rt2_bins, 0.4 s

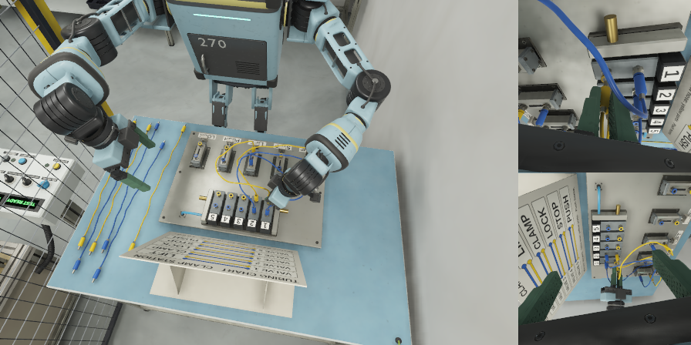R 622 -83 336, -9 36 -93, -97 -24 1, 110. L 544 212 99, -13 -37 -92, 93 -37 1, 11. Base. Camera 944 226 911, -51 -7 -86, -15 99 1

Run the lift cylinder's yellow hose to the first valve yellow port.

0 128 128 128 128 128 128 0 128 128 121 128 128 128 254 128 128 128
